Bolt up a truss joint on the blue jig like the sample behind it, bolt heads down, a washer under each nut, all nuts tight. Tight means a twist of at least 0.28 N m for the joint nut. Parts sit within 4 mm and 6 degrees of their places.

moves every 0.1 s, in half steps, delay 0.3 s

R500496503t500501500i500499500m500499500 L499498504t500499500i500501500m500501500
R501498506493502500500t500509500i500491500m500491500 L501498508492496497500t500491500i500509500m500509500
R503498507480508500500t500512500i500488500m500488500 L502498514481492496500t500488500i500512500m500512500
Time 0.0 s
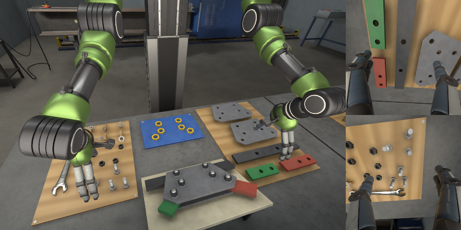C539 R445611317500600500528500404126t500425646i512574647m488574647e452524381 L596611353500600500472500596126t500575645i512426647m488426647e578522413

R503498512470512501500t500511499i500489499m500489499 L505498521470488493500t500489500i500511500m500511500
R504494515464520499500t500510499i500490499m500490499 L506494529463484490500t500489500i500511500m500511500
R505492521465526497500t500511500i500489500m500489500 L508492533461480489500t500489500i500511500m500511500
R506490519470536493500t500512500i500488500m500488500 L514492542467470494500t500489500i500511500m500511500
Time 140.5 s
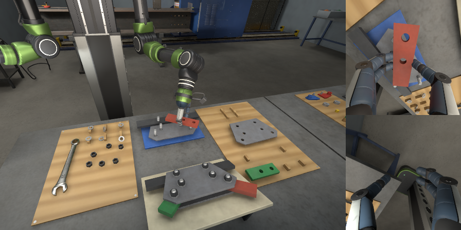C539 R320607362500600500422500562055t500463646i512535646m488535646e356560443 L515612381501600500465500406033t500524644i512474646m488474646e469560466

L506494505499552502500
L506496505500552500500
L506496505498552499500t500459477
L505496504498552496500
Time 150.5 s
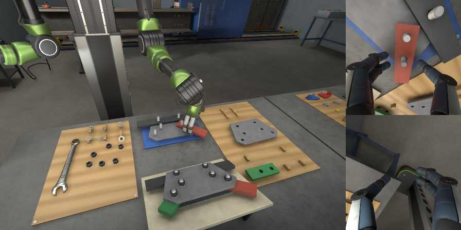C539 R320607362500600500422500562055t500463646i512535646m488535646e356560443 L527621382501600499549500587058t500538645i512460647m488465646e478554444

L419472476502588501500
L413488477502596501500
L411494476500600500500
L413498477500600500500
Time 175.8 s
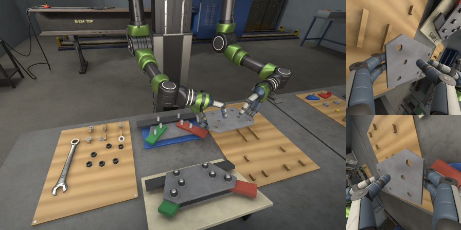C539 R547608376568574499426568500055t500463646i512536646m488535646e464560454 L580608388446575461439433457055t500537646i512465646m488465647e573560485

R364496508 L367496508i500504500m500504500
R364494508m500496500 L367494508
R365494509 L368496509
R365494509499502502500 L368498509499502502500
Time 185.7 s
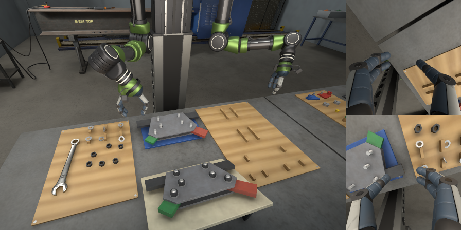C539 R464606384500600500400500496055t500463646i512536646m488536647e463560467 L642607445500600501470501405055t500537646i512465646m488464646e567560492

R499436502e500444500 L499438502e503444500
R499450502e500444500 L499450502e500444500
R499470502e500458500 Le500458500
hold
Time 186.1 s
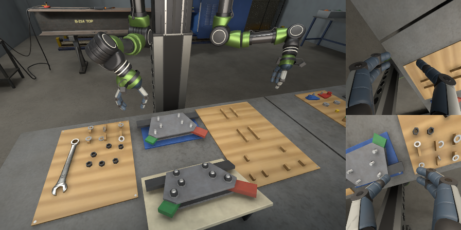C539 R464597384500600500400500496055t500463646i512536646m488536647e463553467 L642597445500600501470501405055t500537646i512465646m488464646e567553492

hold
hold
hold
B499499500
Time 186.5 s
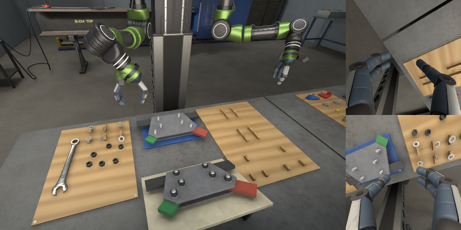C539 R464592384500600500400500496055t500463646i512536646m488536647e463545467 L642593445500600501470501405055t500537646i512465646m488464646e567545492

B495491499
B488479498
L492494504 B481469497
B479466496
B482471497
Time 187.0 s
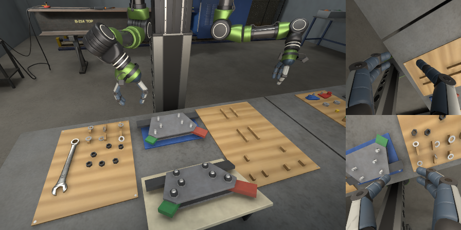C539 R463592384500600500400500496055t500463646i512536646m488536647e461545467 L641593445500600501470501405055t500537646i512465646m488464646e566545492

B490484498
hold
hold
hold
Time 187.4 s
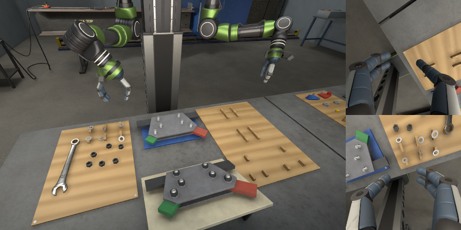C539 R445592389501600500400501497055t500463646i512536646m488536647e446545472 L623592448500600501469501405055t500537646i512465646m488464646e550545496

hold
L486492502
hold
hold
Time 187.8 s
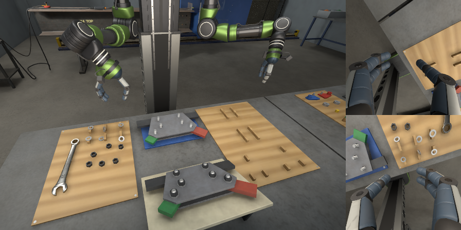C539 R447592388500600500400500497055t500463646i512536646m488536647e445545472 L626594448499600501469501405055t500537646i512465646m488464646e550545496

hold
hold
hold
hold
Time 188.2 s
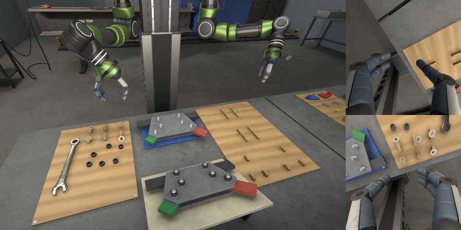C539 R444592389501600500400501497055t500463646i512536646m488536647e445545472 L623592448500600501469501405055t500537646i512465646m488464646e549545496

hold
hold
R493528503
R494558501
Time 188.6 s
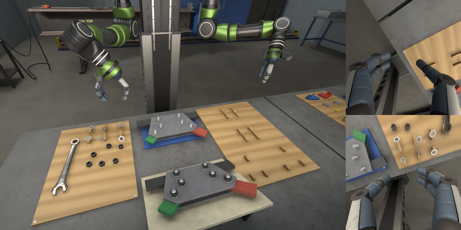C539 R446592389500600500400500497055t500463646i512536646m488536647e445545472 L624593448500600501469501405055t500537646i512465646m488464646e550545496

R497582500
R497584500
R497562500
hold
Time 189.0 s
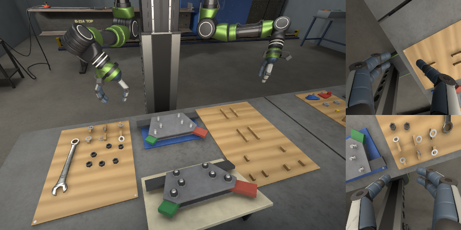C539 R445597389501600500400501497055t500463646i512536646m488536647e445545472 L623592448500600501469501405055t500537646i512465646m488464646e549545496

hold
R498504503
hold
hold
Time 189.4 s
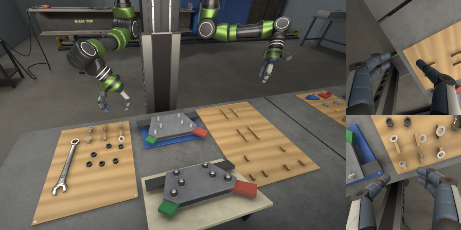C539 R445606388500600500400500497055t500463646i512536646m488536647e445545472 L624592448500600501469501405055t500537646i512465646m488464646e550545496

hold
Rt500494501i500506501m500505501
Rt500482503i500518503m500518503
Rt500470502i500530502m500528502
Rt500470499i500530499m500529499
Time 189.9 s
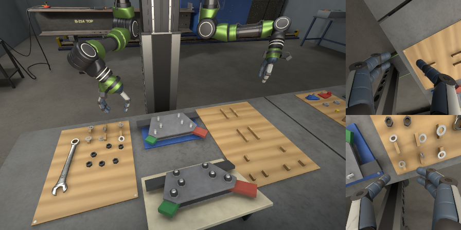C539 R444607389500600500400500497055t500463646i512536646m488536647e445545472 L624592448500600501469501405055t500537646i512465646m488464646e550545496

Rt500479497i500521497m500521497
Rm500511497
hold
hold
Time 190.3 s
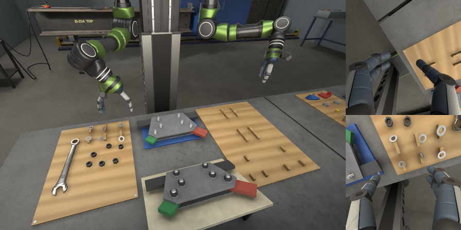C539 R444607389500600500400500497119t500431648i512568648m488567649e445545472 L624592448500600501469501405055t500537646i512465646m488464646e550545496

R499526502500486500500t500504500i500496500m500497500
R499552502500472500500t500512500i500488500m500488500
R499572502500460500500
R499574502500456500500t500510499i500490499m500490499
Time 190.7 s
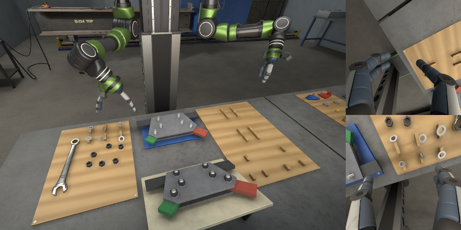C539 R444607389500600500400500497126t500425646i512574647m488573647e445545472 L624592448500600501469501405055t500537646i512465646m488464646e550545496

R498556503500466500500t500510499i500490499m500490499
Rt500511500i500489500m500489500
Rt500511500i500488500m500488500
Rt500512499i500488497m500487497
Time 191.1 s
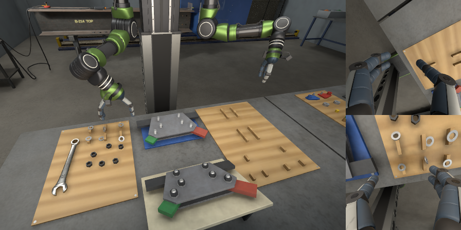C539 R444616389500600500402500479106t500437646i512561647m488561647e444545468 L624592448500600501469501405055t500537646i512465646m488464646e550545496

Rt500511495i500488493m500488493
Rt500512489i500487486m500486485
R500500500t500513485i500488487m500488487
Rt500511489i500489492m500490492
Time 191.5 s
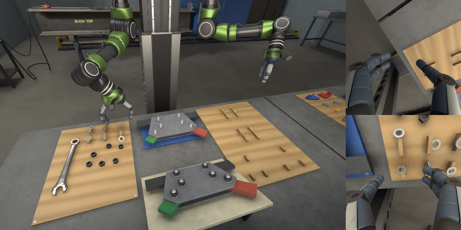C539 R444620389500600500404500471073t500453645i512544645m488543645e444545466 L624592448500600501469501405055t500537646i512465646m488464646e549545496

Rt500511494i500491497m500492497
Rt500503498i500496499m500495499
Rt500505500i500497500m500497500
R500502503t500507497i500495498m500495498
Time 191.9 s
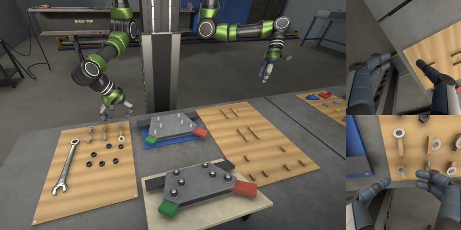C539 R444620389500600500404500471042t500469631i512528631m488528631e444545466 L624592448500600501469501405055t500537646i512465646m488464646e550545496

R503516502t500503499i500497499m500498500
R507532500498500499500t500500501i500499500m500500501
R506542499t500498501i500501501m500501501
R506544499t500499501
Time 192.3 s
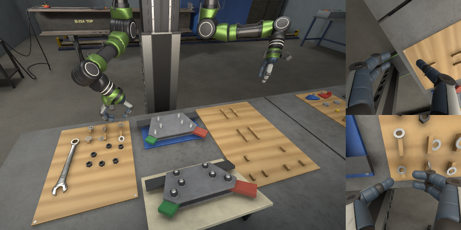C539 R444620389500600500404500471032t500475629i512524631m488524630e444545466 L624592448500600501469501405055t500537646i512465646m488464646e549545496

R502540501i500501500
R500534503
hold
R499510502
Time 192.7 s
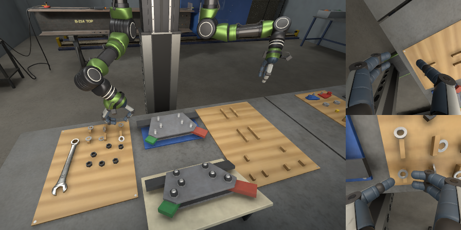C539 R445627388501600500404501471031t500475629i512523631m488523631e443545464 L624592448500600501469501405055t500537646i512465646m488464646e550545496

R499504502
hold
hold
hold
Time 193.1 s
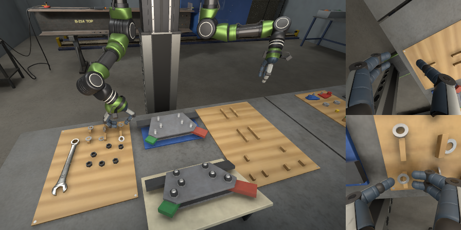C539 R446630388501600500404501471031t500475630i512524630m488523631e443545463 L624592448500600501469501405055t500537646i512465646m488464646e549545496

Rt500504500i500496500m500496500
Rt500505500i500495500m500495500
Rt500505500i500495500m500495500
Rt500505500i500495500m500495500
Rt500505500i500495500m500495500
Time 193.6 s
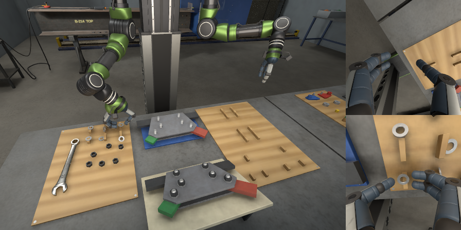C539 R446631388501600500404501471028t500477630i512522630m488522631e443545463 L624592448500600501469501405055t500537646i512465646m488464646e549545496

Rt500505500i500495500m500495500
Rt500505500i500495500m500495500
Rt500505500i500495500m500495500
Rt500505500i500495500m500498500
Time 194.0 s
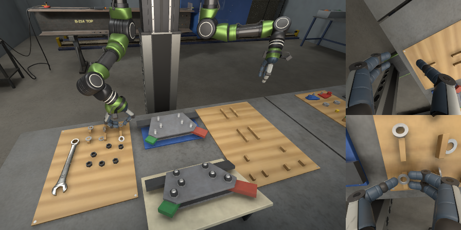C539 R446631388501600500404501471015t500483630i512516630m488515631e443545463 L624592448500600501469501405055t500537646i512465646m488464646e549545496

Rt500502498i500499499m500498499
Rt500505495i500497497m500496497
Rt500508494i500494496m500494496
hold
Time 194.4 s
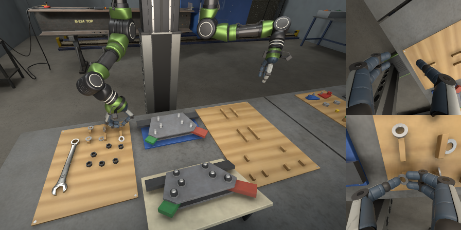C539 R445630388501600500404501471009t500486631i512513631m488513631e443545463 L624592448500600501469501405055t500537646i512465646m488464646e549545496

hold
hold
R502492501
R502484501
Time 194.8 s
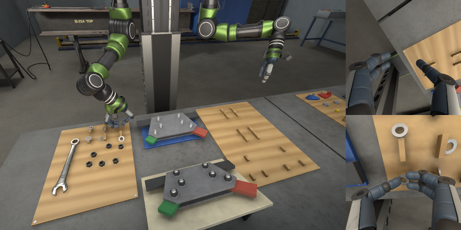C539 R445631388501600500404501471008t500487629i512513630m488513630e443545463 L624592448500600501469501405055t500537646i512465646m488464646e549545496

R503478502
R503470502
R506446502t500508495i500498500m500494498
R514422501
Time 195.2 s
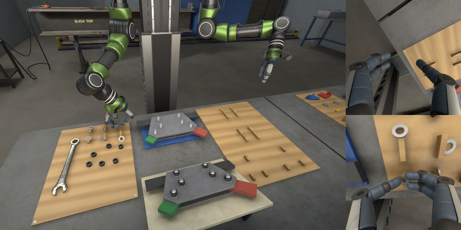C539 R446629388501600500404501471007t500487629i512510629m488512630e443545464 L624592448500600501469501405055t500537646i512465646m488464646e549545496

R547424499
R584444499
R616468500
R633484497
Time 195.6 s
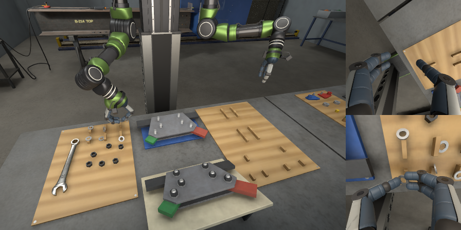C539 R447621388501600499404500471007t500487629i512510629m488512629e444545467 L624592448500600501469501405055t500537646i512465646m488464646e549545496

R641494496
R644498495
R643500497
R641500496
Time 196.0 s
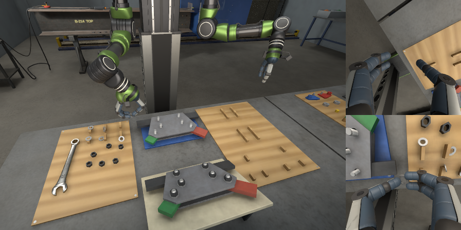C539 R465615387500600500404500471007t500487629i512510629m488512629e443545467 L624592448500600501469501405055t500537646i512465646m488464646e550545496

R641500496
R643498497
R644498495
R644498495
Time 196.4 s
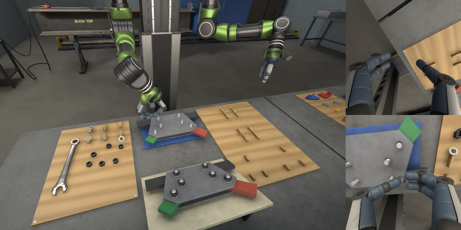C539 R485615387499600500404499471007t500487629i512510629m488512629e444545463 L624592448500600501469501405055t500537646i512465646m488464646e549545496

R642498494
R633496497
R597496498
hold
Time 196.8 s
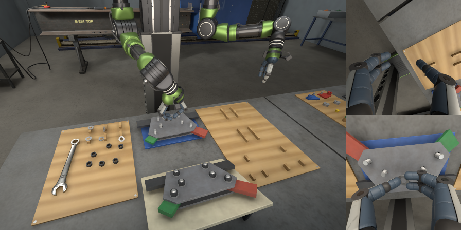C539 R507615386500600500404500471007t500487629i512511629m488512629e449545455 L624592448500600501469501405055t500537646i512465646m488464646e549545496

R522498501
hold
hold
hold
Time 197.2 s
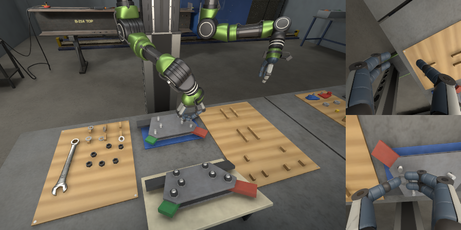C539 R524615385500600500404500471007t500487629i512511629m488512629e456543448 L624593448500600501469501405055t500537646i512465646m488464646e549545496

R498508496
R498516489
R499522484t500509494m500495499
R499522484
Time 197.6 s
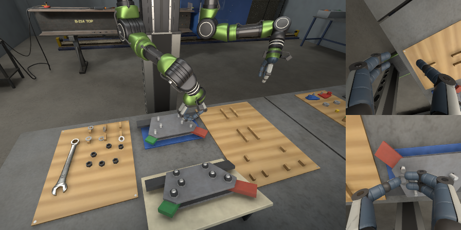C539 R525615385501600500404500471007t500487629i512511629m488512629e456543448 L624592448500600501469501405055t500537646i512465646m488464646e549545496

R498520489
R497518498
R496514502
R496510505
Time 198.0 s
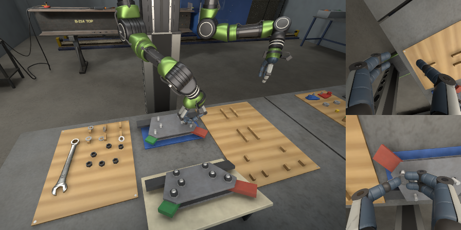C539 R526618383501600500404500471007t500487629i512511629m488512630e458542445 L624593448500600501469501405055t500537646i512465646m488464646e549545496

R498508506
R498508506
R497510508
R495510506
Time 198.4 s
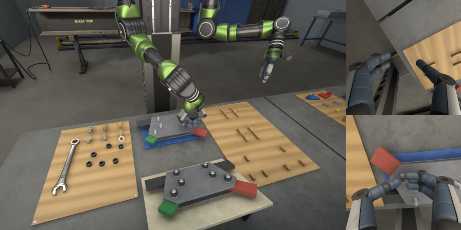C539 R525621383501600500404501471007t500487629i512511629m488512630e458542445 L624592448500600501469501405055t500537646i512465646m488464646e549545496

R495512506i500497499m500494497
R493510503t500504499i500496499
R492512501t500503500
R493514500t500502501
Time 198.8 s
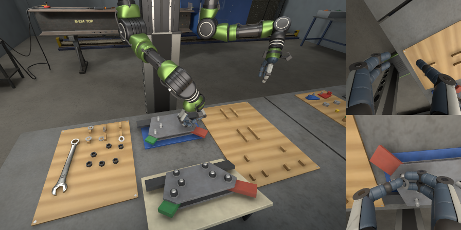C539 R526622383501600500404501471001t500492626i512510629m488509629e458542445 L624593448500600501469501405055t500537646i512465646m488464646e549545496

R491518499t500500502i500499500m500498499
R491520499t500497504i500501501m500499500
R491520499t500498504i500501500m500500501
hold
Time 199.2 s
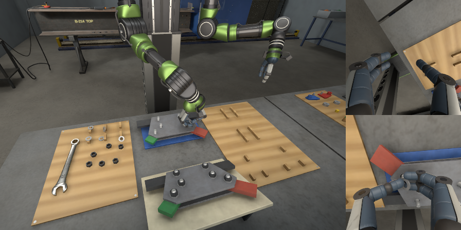C539 R526622383501600499404501471000t500493624i512509629m488508629e458542445 L624592448500600501469501405055t500537646i512465646m488464646e549545496

hold
hold
hold
hold
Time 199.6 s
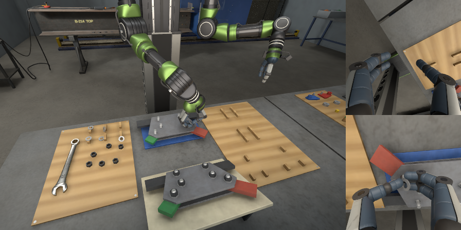C539 R526623383501600499404501471001t500491625i512510630m488509629e459542444 L624593448500600501469501405055t500537646i512465646m488464646e549545496

hold
hold
R491494499t500505498i500499500
R493478500t500505497i500498499m500499499
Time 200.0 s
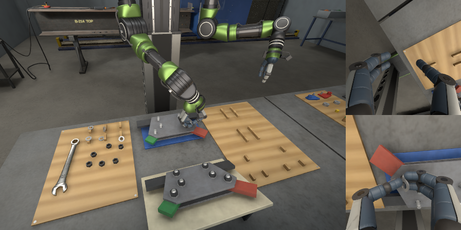C539 R526623383501600499404501471003t500489627i512510630m488509629e459542444 L624593448500600501469501405055t500537646i512465646m488464646e549545496

R493468503t500506497m500498499
R494462505t500507496i500498499
R493462510m500497499
R495464514t500503499i500499500
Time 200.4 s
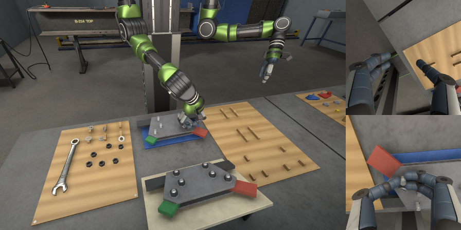C539 R526624383501600500404500471004t500487630i512509629m488509630e459542444 L624593448500600501469501405055t500537646i512465646m488464646e549546496

R496472512t500502500i500498500
Rt500499503i500499502m500499502
Rt500501503i500497502m500498502
Rt500500501i500500501m500499500
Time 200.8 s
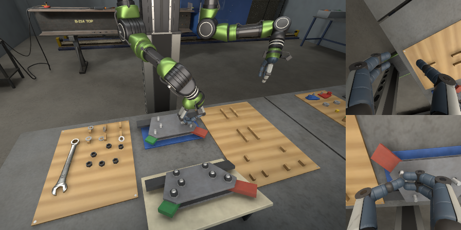C539 R525618384501600499404500471000t500494626i512507629m488506629e457543447 L624592448500600501469501405055t500537646i512465646m488464646e549545496

Rt500505497i500496498m500496498
Rt500508495i500494496m500494496
R493498503t500507496i500495497
R463494503t500499499i500501499m500501499
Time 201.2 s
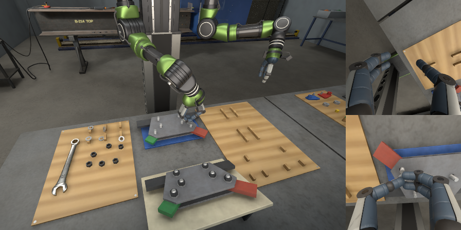C539 R525616385501600500404500471000t500494629i512506631m488505630e456543448 L624592448500600501469501405055t500537646i512465646m488464646e549545496

R428488505t500487502i500512501m500512501
R393490505t500480502i500519501m500519501
R375492506t500482502m500517501
R365498509i500510501m500511501
